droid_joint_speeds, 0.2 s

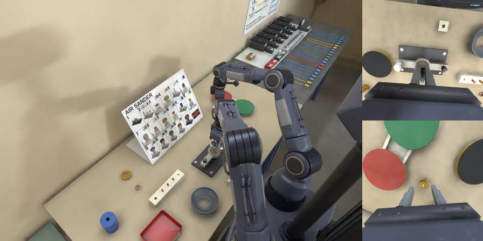R joints 18 44 3 60 -23 72 -50, 579 -404 62, 0 0 -100, -65 76 0, 46. L joints -51 45 -5 84 -11 66 53, 385 -117 120, 0 0 -100, 0 100 0, 10. Torso joints 480. Base. Camera 89 508 969, 44 -54 -72, -77 -63 -1

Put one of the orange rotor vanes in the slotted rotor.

[0.00, 0.00, 0.00, 0.00, 0.00, 0.00, 0.00, 0.58, 0.00, -0.01, 0.00, 0.00, 0.00, 0.01, 0.00, 0.94, 0.000, 0.000, 0.000, 0.00]
